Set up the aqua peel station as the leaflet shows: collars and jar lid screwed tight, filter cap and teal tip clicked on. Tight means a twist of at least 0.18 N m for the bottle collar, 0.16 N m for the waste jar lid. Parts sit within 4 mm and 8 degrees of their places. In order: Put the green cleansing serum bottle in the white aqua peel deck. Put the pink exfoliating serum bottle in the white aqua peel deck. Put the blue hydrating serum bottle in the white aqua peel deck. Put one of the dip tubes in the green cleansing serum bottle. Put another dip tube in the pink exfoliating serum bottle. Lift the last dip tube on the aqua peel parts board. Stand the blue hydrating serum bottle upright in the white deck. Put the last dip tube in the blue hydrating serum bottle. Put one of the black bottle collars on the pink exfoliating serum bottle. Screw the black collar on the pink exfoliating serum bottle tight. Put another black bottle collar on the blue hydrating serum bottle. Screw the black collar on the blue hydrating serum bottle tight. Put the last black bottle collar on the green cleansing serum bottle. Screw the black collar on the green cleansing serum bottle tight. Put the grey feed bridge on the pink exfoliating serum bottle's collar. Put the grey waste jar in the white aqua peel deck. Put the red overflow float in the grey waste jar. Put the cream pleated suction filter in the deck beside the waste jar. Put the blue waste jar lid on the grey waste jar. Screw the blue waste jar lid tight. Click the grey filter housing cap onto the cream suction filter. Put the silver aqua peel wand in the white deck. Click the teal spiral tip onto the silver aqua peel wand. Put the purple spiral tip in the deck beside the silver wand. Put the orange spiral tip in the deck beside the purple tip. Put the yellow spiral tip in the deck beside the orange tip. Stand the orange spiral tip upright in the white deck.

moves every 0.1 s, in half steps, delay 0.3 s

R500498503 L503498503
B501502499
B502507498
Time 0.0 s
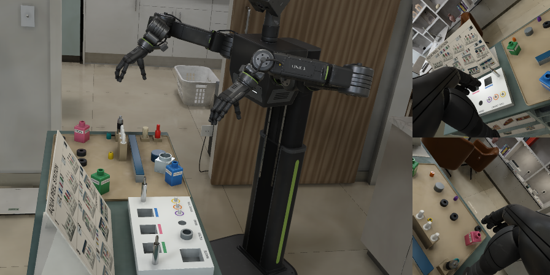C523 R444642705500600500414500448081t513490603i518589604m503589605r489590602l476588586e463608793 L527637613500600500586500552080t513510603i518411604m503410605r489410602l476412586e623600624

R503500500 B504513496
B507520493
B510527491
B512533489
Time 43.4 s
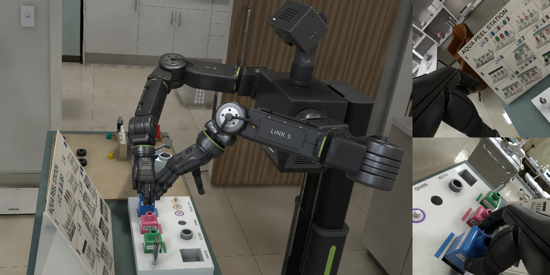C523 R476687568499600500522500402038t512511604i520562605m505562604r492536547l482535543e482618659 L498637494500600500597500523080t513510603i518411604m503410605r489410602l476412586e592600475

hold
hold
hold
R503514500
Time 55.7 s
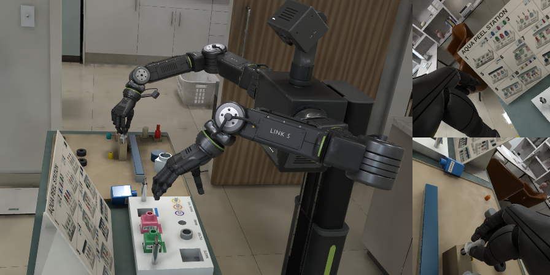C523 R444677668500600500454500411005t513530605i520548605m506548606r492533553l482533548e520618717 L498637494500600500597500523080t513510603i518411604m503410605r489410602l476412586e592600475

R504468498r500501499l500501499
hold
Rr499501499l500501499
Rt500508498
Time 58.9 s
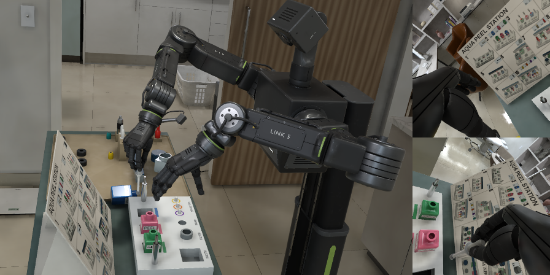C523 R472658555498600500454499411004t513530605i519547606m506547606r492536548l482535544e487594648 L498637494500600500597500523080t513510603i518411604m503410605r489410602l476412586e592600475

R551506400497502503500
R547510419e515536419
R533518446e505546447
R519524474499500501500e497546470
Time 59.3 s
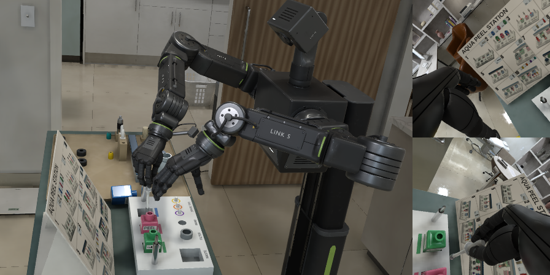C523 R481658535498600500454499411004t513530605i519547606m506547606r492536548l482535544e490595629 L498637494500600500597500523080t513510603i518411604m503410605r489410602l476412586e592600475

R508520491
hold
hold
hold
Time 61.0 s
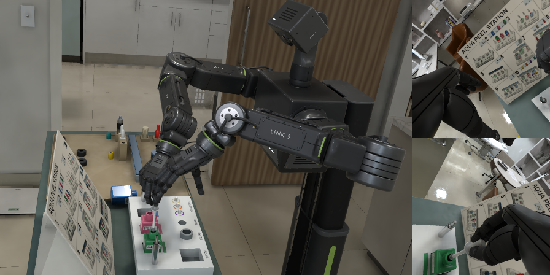C523 R484665528497600498454497411004t513530605i519547606m506547606r492536548l482535544e488609624 L498637494500600500597500523080t513510603i518411604m503410605r489410602l476412586e592600475

R502510504e497526500
R502508504e498524496
hold
hold
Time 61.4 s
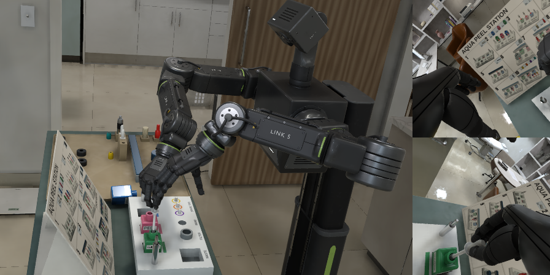C523 R484667528497600498454497411004t513530605i519547606m506547606r492536548l482535544e487613624 L498637494500600500597500523080t513510603i518411604m503410605r489410602l476412586e592600475

hold
hold
hold
R502498504
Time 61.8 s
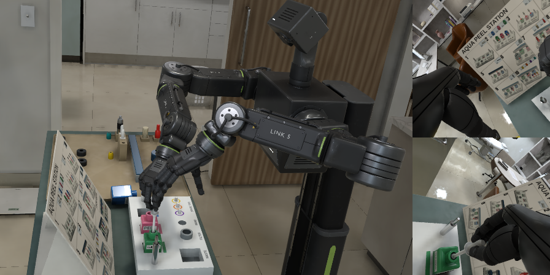C523 R484668528497600498454497411004t513530605i519547606m506547606r492536548l482535544e487615624 L498637494500600500597500523080t513510603i518411604m503410605r489410602l476412586e592600475

R500498506
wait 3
R503510503
R503522503
R503538503
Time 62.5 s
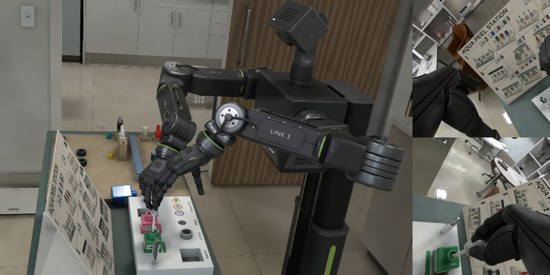C523 R484668528497600498454497411004t513530605i519547606m506547606r492536548l482535544e487615625 L498637494500600500597500523080t513510603i518411604m503410605r489410602l476412586e592600475

R503546503e501540496 Le500498500
R503550503e501554496
R503548503e503562497
R501538501e504556498
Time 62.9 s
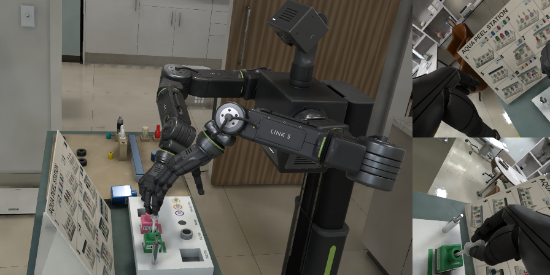C523 R484673528497600498454497411004t513530605i519547606m506547606r492536548l482535544e487619624 L498637494500600500597500523080t513510603i518411604m503410605r489410602l476412586e592600475

R501526501e504542498
R500516503e503524500
Re501510499
hold
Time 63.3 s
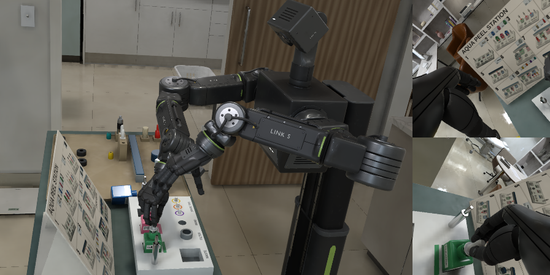C523 R484681528497600498454497411004t513530605i519547606m506547606r492536548l482535544e487628625 L498637494500600500597500523080t513510603i518411604m503410605r489410602l476412586e592600475

R502500504501500501500
hold
hold
R501498501t500506499i500498499m499496499
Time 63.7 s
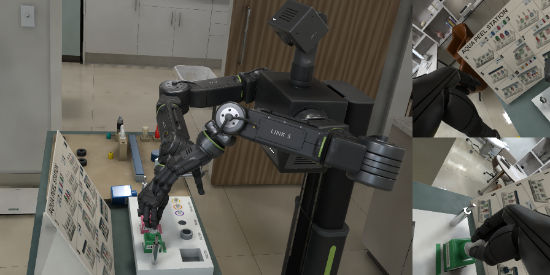C523 R484681528497600498454497411004t513530605i519547606m506547606r492536548l482535544e487629625 L498637494500600500597500523080t513510603i518411604m503410605r489410602l476412586e592600475

Rt500502500i500499500m500499500
Rt500499500i500501500m500501500
R500494503i500501500
R503480503t500498500i500502500m500502500
R503464506t500501500i500499500m500499500
R502450510t500498500i499502500m500502500
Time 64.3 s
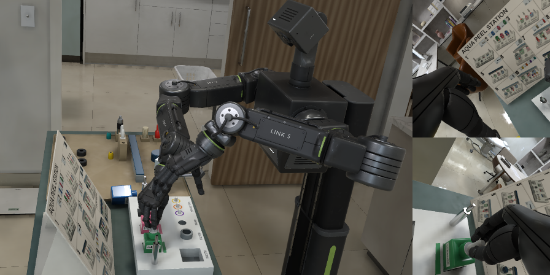C523 R484681528497600499454497411007t513528605i520547606m506548606r492536548l482535544e487629624 L498637494500600500597500523080t513510603i518411604m503410605r489410602l476412586e592600475

R497446519t500493499i499508499m500508499r500499502l500500501
R486452544t500487499i500514499m500513499r500499504
R478466575i501513500m500512500l500499504
R471480600r499500503
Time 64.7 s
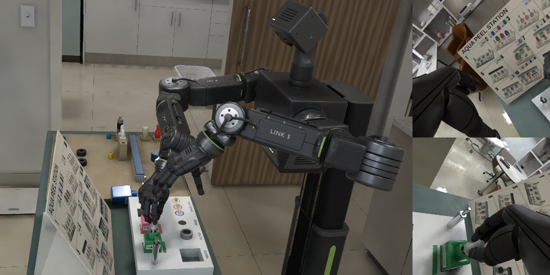C523 R484675529496600499454497411010t513527605i519549606m506550606r492536548l482535544e486625626 L498637494500600500597500523080t513510603i518411604m503410605r489410602l476412586e592600475

R468490615500500497500t500498500l500500503
R466494623r500500502l500500501e487492621
R463494626l500500501
R462494625l500500501
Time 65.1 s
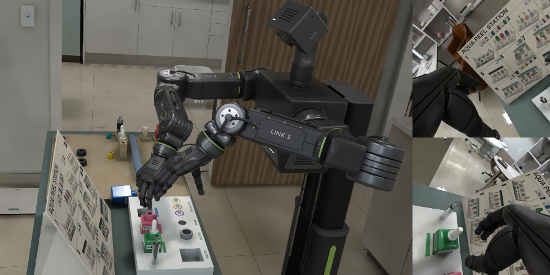C523 R480670541496600498454497411035t513515604i520563605m506563606r491535553l482534547e483623641 L498637494500600500597500523080t513510603i518411604m503410605r489410602l476412586e592600475

R462496625r500499501
R461498629
R461500635e531492620
R462502633503500497500
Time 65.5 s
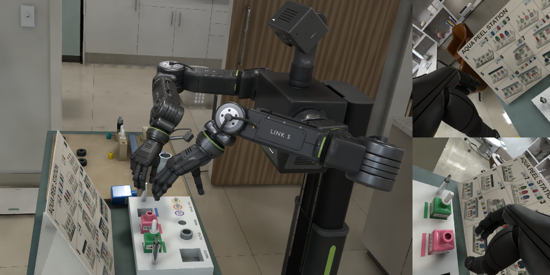C523 R474669563497600498454497411036t513515604i520564605m506564606r492535554l482534549e483622663 L498637494500600500597500523080t513510603i518411604m503410605r489410602l476412586e593600475

R464502632
R465502628
R468502627
R469504629501498499500
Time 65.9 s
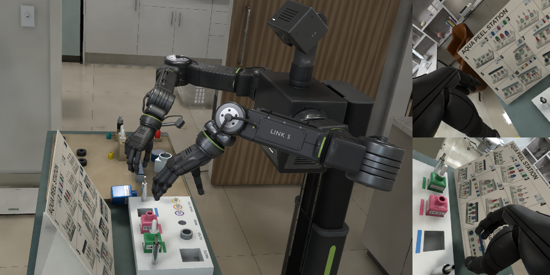C523 R467669585498600499454498411036t513515604i520564605m506564606r492534555l482534549e489621684 L498637494500600500597500523080t513510603i518411604m503410605r489410602l476412586e593600475

R470504627
R470502627e563496574
R472502629e564494566
R472502629
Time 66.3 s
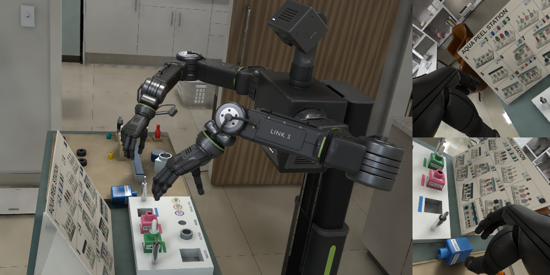C523 R461669607498600499454498411036t513515604i520564605m506564606r492534555l482534549e500622700 L498637494500600500597500523080t513510603i518411604m503410605r489410602l476412586e592600475

R469504629
R466504629501500499500
R466502629
R466502629
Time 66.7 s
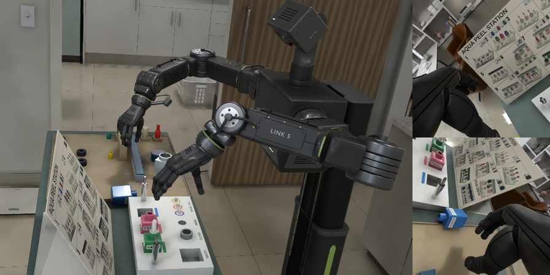C523 R455670630499600499454498411036t513515604i520564605m506564606r492534555l482534549e511622712 L498637494500600500597500523080t513510603i518411604m503410605r489410602l476412586e592600475

R463502629
R463508626501500499500
R463512621
R468516609
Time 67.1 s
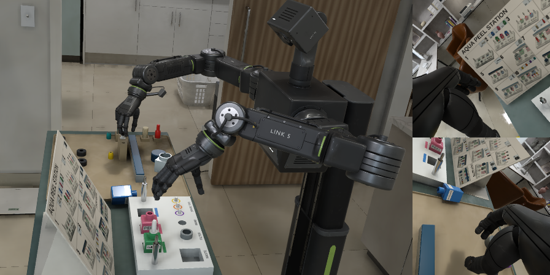C523 R449670652499600499455499411036t513515604i520564605m506564606r492534555l482534549e519622717 L498637494500600500597500523080t513510603i518411604m503410605r489410602l476412586e592600475

R473522592
R483526563
R493526534
R499518513
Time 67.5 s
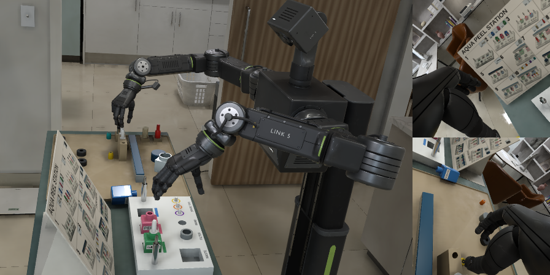C523 R442673673500600499455499411036t513515604i520564605m506564606r492534555l482534549e521623718 L498637494500600500597500523080t513510603i518411604m503410605r489410602l476412586e592600475

hold
hold
hold
hold
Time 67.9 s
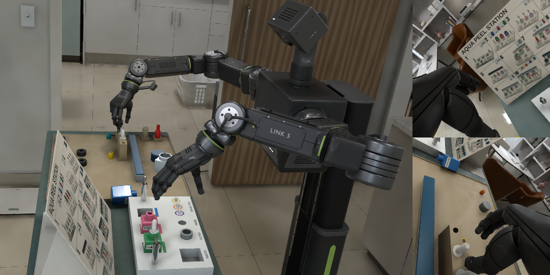C523 R441677679500600499455499411036t513515604i520564605m506564606r492534555l482534549e520624718 L498637494500600500597500523080t513510603i518411604m503410605r489410602l476412586e592600475

hold
R501498499
R501498496e496494499
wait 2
R503500500
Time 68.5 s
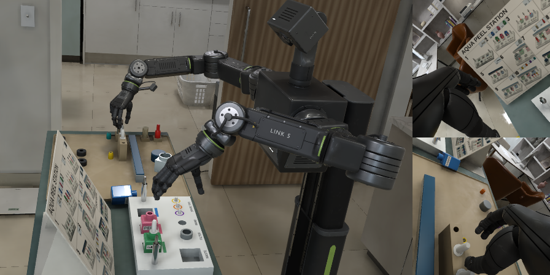C523 R441677679500600500455500411036t513515604i520564605m506564606r492534555l482534549e520624718 L498637494500600500597500523080t513510603i518411604m503410605r489410602l476412586e592600475

hold
hold
R507506498
R510516495
R510528495
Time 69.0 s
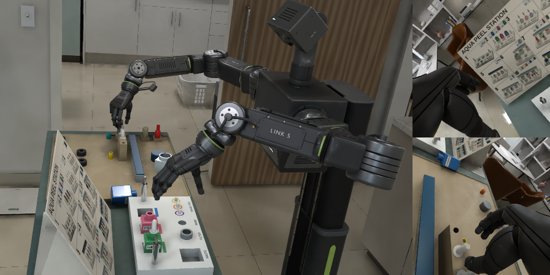C523 R441677679500600500455500411036t513515604i520564605m506564606r492534555l482534549e520623718 L498637494500600500597500523080t513510603i518411604m503410605r489410602l476412586e592600475

R507536495
R503536497
R503530500
R503516500501500501500
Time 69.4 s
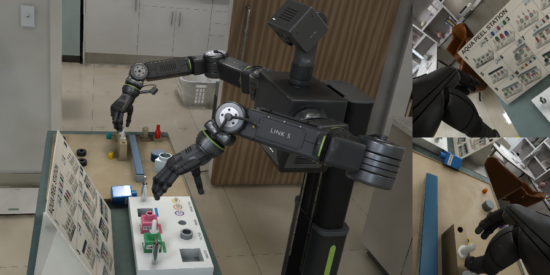C523 R442681678500600500455500411036t513515604i520564605m506564606r492534555l482534549e521624718 L498637494500600500597500523080t513510603i518411604m503410605r489410602l476412586e592600475

hold
R503500500
Rt500503500i500497500m499496500l501499501
R501500501t500505500i500495500m499494500
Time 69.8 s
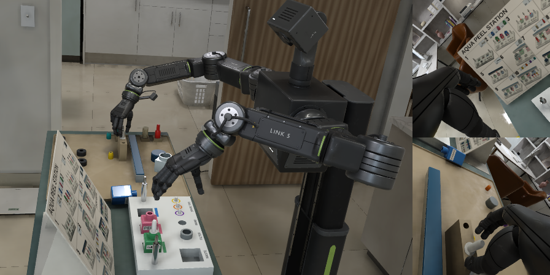C523 R442685678500600500455500411036t513515604i520564605m506564606r492534555l482534549e520625717 L498637494500600500597500523080t513510603i518411604m503410605r489410602l476412586e592600475

Rt500505500i500495500m500494500
Rt500504500i500495500m500494500
R503498500t500504500i500495500m500494500
Rt500504500i500495500m500494500
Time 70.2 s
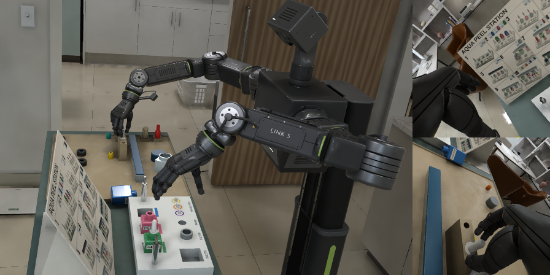C523 R442686678500600500455500411027t513519604i520559605m505558606r492534555l482533550e520625717 L498637494500600500597500523080t513510603i518411604m503410605r489410602l476412586e592600475

Rt500504500i500494500m500494500
Rt500504500i500494500m500494500
Rt500505500i500494500m500494500
Rt500505500i500494500m500494499
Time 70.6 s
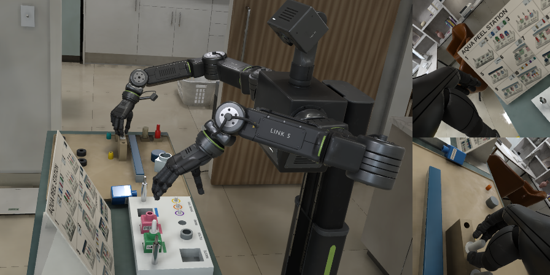C523 R442686678500600500455500411016t513524605i520553606m505551606r492534555l482533550e520625717 L498637494500600500597500523080t513510603i518411604m503410605r489410602l476412586e592600475

Rt500505500i500494500m500499499
Rt500501500m500497499
Rt500506498i499498499m500495498l500500499
Rr500500498l500500498
